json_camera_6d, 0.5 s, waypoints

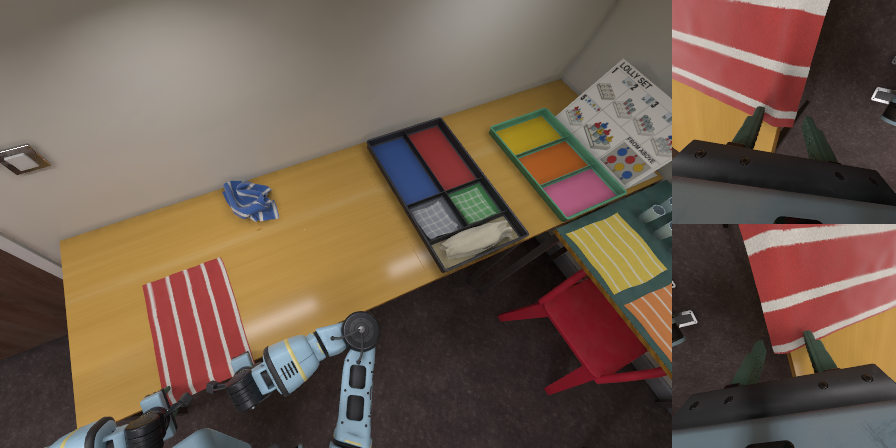R -259 419 1026, -20 11 97, -36 -93 3, 54. L -468 498 974, -20 11 97, 36 93 -3, 53. Base. Camera 1943, 4 -46 -89
{"right": {"position": [-0.259, 0.419, 1.026], "rotation": [-0.911, 0.345, -0.228, -0.361, -0.932, 0.034], "gripper": 0.054}, "left": {"position": [-0.468, 0.498, 0.974], "rotation": [0.911, -0.344, 0.228, 0.361, 0.932, -0.033], "gripper": 0.053}, "base": [0.000, 0.000, 0.000]}

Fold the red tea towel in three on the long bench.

{"right": {"position": [-0.266, 0.409, 1.041], "rotation": [-0.911, 0.346, -0.225, -0.319, -0.936, -0.145], "gripper": 0.053}, "left": {"position": [-0.477, 0.486, 0.990], "rotation": [0.913, -0.343, 0.220, 0.316, 0.937, 0.150], "gripper": 0.052}, "base": [0.000, 0.000, 0.000]}
